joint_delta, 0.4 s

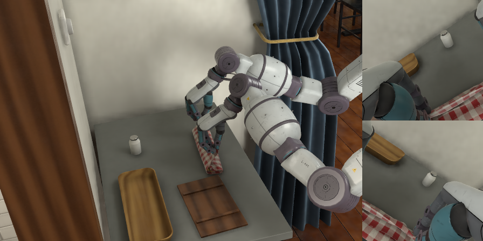R joints 45 21 -7 94 29 -83 -6, 791 -282 934, 0 0 -100, 96 27 0, 0, tips 21 49 154, 31 61 154, 6 60 154. L joints 63 8 -55 92 8 -99 68, 741 -96 937, 0 0 -100, -96 -28 0, 0, tips 21 -47 155, 30 -63 155, 6 -60 154. Torso joints 526. Base. Camera 653 1311 1912, 11 -85 -52, -99 -8 -9

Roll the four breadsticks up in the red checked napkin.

R489509508529509480507500t504534485i497480491m500491494 L496499500526498474503500t505463484i498522490m500509495 B500500500
